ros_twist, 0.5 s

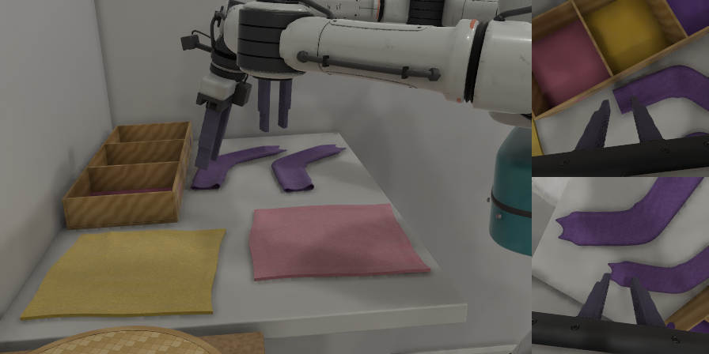R 645 -203 68, 13 -7 -99, 44 90 0, 38. L 642 45 63, 32 5 -95, 27 -96 4, 38. Base. Camera 19 826 373, 51 -79 -34, -85 -52 -5

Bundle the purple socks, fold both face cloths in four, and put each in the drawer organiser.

right_twist: {linear: {x: 0.012, y: -0.003, z: -0.008}, angular: {x: 0.00, y: -0.01, z: -0.03}}
right_gripper: {position: 0.038}
left_twist: {linear: {x: 0.012, y: 0.001, z: -0.006}, angular: {x: 0.06, y: -0.01, z: -0.20}}
left_gripper: {position: 0.038}
cmd_vel: {linear: {x: 0.000, y: 0.000}, angular: {z: 0.000}}
